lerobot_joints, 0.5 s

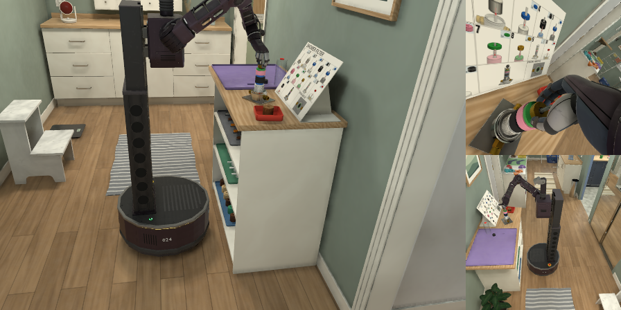R joints 132 9 -137 103 103 -79 141, 489 -95 1037, 0 0 -100, 39 -92 0, 23, tips 13 22 104, 20 56 105, 5 58 105, -9 36 47, -18 35 43. Torso joints 658. Base. Camera -34 -1785 1463, 21 86 -46, 98 -21 5
{"j1.pos": 131.7, "j2.pos": 9.2, "j3.pos": -136.5, "j4.pos": 103.2, "j5.pos": 103.3, "j6.pos": -79.4, "j7.pos": 140.6, "grip.pos": 29, "thumb_x.pos": 12.7, "thumb_y.pos": 21.7, "thumb_z.pos": 104.2, "index_x.pos": 20.4, "index_y.pos": 56.4, "index_z.pos": 105.0, "middle_x.pos": 5.4, "middle_y.pos": 58.3, "middle_z.pos": 105.3, "ring_x.pos": -8.5, "ring_y.pos": 35.7, "ring_z.pos": 47.0, "little_x.pos": -18.1, "little_y.pos": 34.7, "little_z.pos": 42.9, "t1.pos": 657.8, "forward.pos": 0.0, "left.pos": 0.0, "turn_left.pos": 0.0}

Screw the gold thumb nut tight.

{"j1.pos": 134.0, "j2.pos": 16.6, "j3.pos": -135.9, "j4.pos": 114.6, "j5.pos": 86.9, "j6.pos": -69.3, "j7.pos": 127.5, "grip.pos": 37, "thumb_x.pos": 12.2, "thumb_y.pos": 17.1, "thumb_z.pos": 104.2, "index_x.pos": 20.2, "index_y.pos": 61.2, "index_z.pos": 105.0, "middle_x.pos": 5.4, "middle_y.pos": 62.8, "middle_z.pos": 105.3, "ring_x.pos": -8.7, "ring_y.pos": 35.9, "ring_z.pos": 46.7, "little_x.pos": -17.7, "little_y.pos": 34.7, "little_z.pos": 42.9, "t1.pos": 657.8, "forward.pos": 0.0, "left.pos": 0.0, "turn_left.pos": 0.0}
